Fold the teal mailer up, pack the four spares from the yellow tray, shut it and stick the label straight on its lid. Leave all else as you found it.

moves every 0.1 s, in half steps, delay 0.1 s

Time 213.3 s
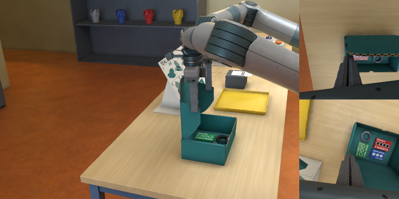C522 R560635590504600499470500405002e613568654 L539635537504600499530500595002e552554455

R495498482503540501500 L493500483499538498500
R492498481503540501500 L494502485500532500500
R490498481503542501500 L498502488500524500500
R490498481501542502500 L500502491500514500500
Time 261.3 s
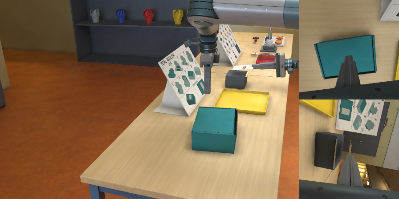C522 R641652725408514536487401505000e721560686 L557637585500600499524501597000e545537507

R507454483498498496500
R505474488
hold
R501494497
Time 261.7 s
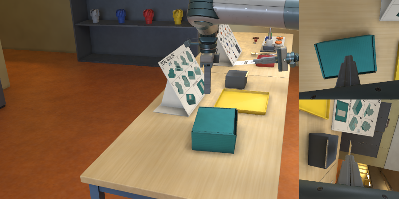C522 R642646723408516535485401506000e723553686 L557637585500600499524501597000e545538507

R501496497
hold
R501496493
R496498480
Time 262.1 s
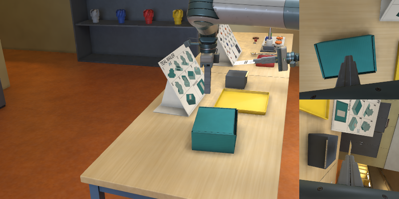C522 R642646723408516535485401505000e723553686 L557637585500600499524501597000e545538507

R488498461
R474496435499498498500
R461494412
R454488398499498498500
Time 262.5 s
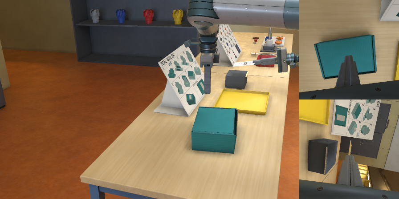C522 R638646713408517534485401506000e723553686 L557637585500600499524501597000e545538507

R452486394499498498500
R452486394501498497500
R455490395500496496500
R455494392
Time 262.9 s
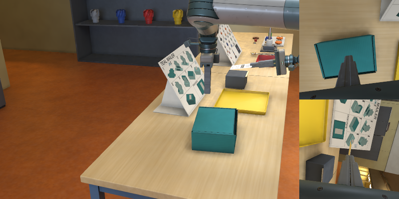C522 R630644695408518534483402506000e722554686 L557637585500600499524501597000e545538507

R457494391
R454494390499496498500
R454492390
R453492391499496498500
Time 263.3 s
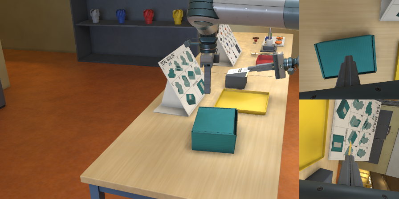C522 R622644677408520533481402506000e720560686 L557637585500600499524501597000e545538507

R450494391e468560499
R450496391
R450500391500496500500
R452502390
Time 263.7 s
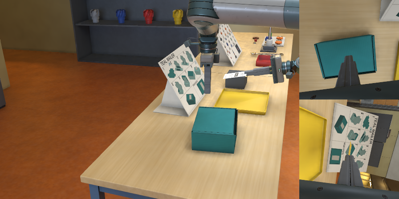C522 R613644658407521531480402506000e714572686 L557637585500600499524501597000e545537507

R453504391500496500500
R451502392500496500500
R450502395500496500500e442590477
R448502396500496500500
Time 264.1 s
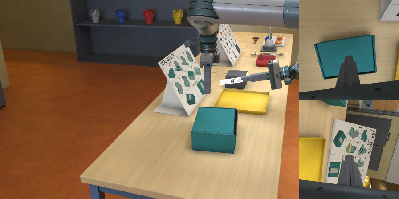C522 R604644640407521530480402506000e706588682 L557637585500600499524501597000e545537507

R449502393
R450504395500496500500
R448506396
R448510399500496500500e422584449
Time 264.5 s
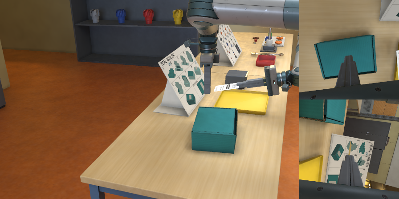C522 R595646622406521528480402506000e695605675 L557637585500600499524501597000e545537507

R447512397500496500500e390568452
R450510400500496500500e363548456
R451508401e353536455
R456510410500496500500e369530450
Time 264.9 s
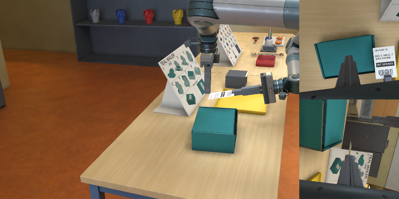C522 R586648605406521526480402505000e674615666 L557637585500600499524501597000e545538507

R461512419e395528448
R468514429501498502500e418526449
R473516433
R476518434501498502500e443526449
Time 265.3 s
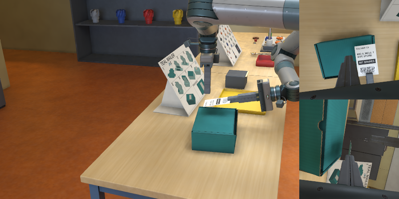C522 R580650592405520525481402505000e659620657 L557636585500600499524501597000e545537507

R477518437
R480516447
R484512461500498500500
R491506475
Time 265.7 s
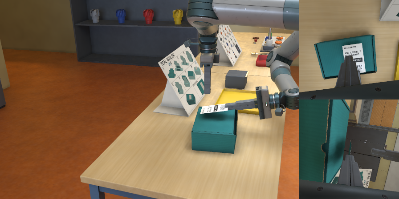C522 R576653583405519524481402504000e652625649 L557637585500600499524501597000e545538507

hold
hold
R502500499
hold
hold
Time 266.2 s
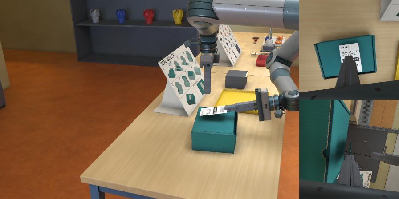C522 R575654582405519523481402504000e652625648 L557637585500600499524501597000e545537507

hold
hold
R502500499e493496499
hold
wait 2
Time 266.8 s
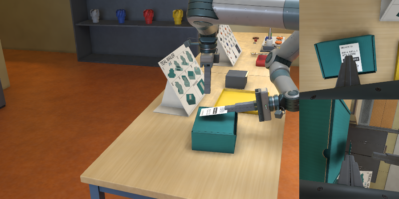C522 R575654582405519523481402504000e651625648 L557637585500600499524501597000e545537507

hold
R502500499 L500508500
R502502499 L498520501
R502506499501500502500 L493538504
R502508499 L489550506e502536512
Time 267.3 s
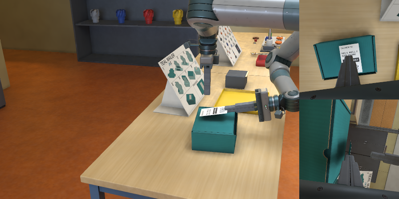C522 R575655582405519523481402504000e651625648 L557640586500600499524501597000e545540508

R503510496e500504496 L486560503500498500500
R503510496 L485564501e504544512
R504512495499500503500 L485564501
R505508497 L485556501
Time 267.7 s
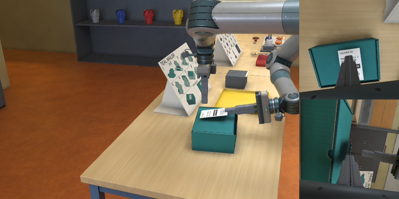C522 R576657582404518523482402504000e652626647 L554651587500600499524501597000e545547510

R505510497 L488550499
R504510495 L493544499
R503508496 L497534499
R503506496 L499526498
